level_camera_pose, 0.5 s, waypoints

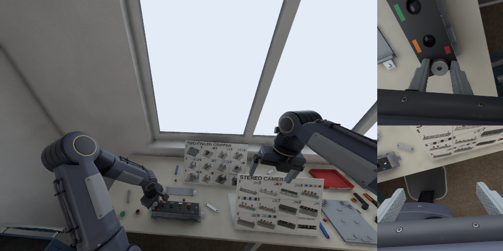R 293 403 280, 0 100 0, 97 0 -24, 110. L -183 741 338, 1 100 0, -51 0 -86, 31. Base. Camera 831, 0 55 83, 100 0 0
R573601320500600500597500476110 L454685334501600500449500414031 B500500500

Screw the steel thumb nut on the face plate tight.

L454685334500600500551500414031
